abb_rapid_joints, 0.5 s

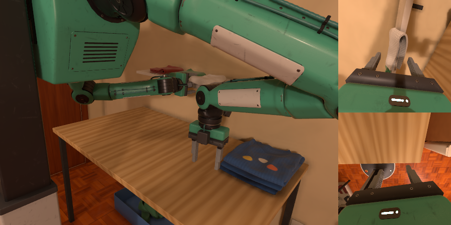R joints 37 66 -82 133 45 -76 62, 314 -276 222, 1 -1 -100, 17 -99 1, 66. L joints 25 18 -48 96 -48 -49 -14, 708 91 365, 100 0 -4, -4 1 -100, 78. Torso joints 879. Base. Camera -223 -611 584, 69 65 -32, 69 -72 4
T_ROB_R: MoveAbsJ [36.8,65.5,-81.7,132.9,45.4,-76.4,61.9], vmax, fine, tool0;
T_ROB_R: g_MoveTo 66.0;
T_ROB_L: MoveAbsJ [24.9,18.2,-48.2,95.8,-48.4,-49.1,-14.3], vmax, fine, tool0;
T_ROB_L: g_MoveTo 78.3;
Set_torso [878.6];
Set_base [0.0,0.0,0.0];

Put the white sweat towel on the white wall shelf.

T_ROB_L: MoveAbsJ [27.1,17.0,-47.7,92.0,-47.8,-47.2,-13.8], vmax, fine, tool0;
